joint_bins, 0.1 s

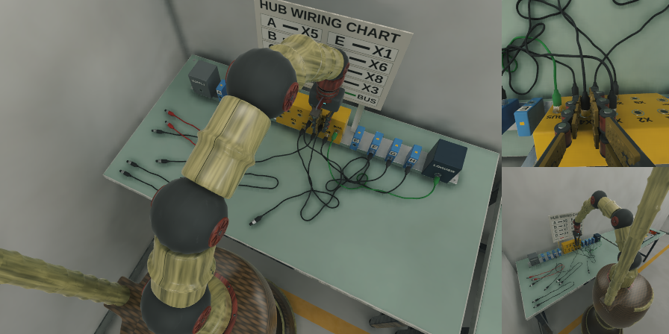R joints 5 33 30 71 0 47 -5, 694 -58 983, -2 0 -100, 0 100 0, 14. Torso joints 339. Base. Camera 76 -202 1923, 37 27 -89, 44 -89 -9

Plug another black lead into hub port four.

128 128 128 129 128 128 128 15 128 128 128 128
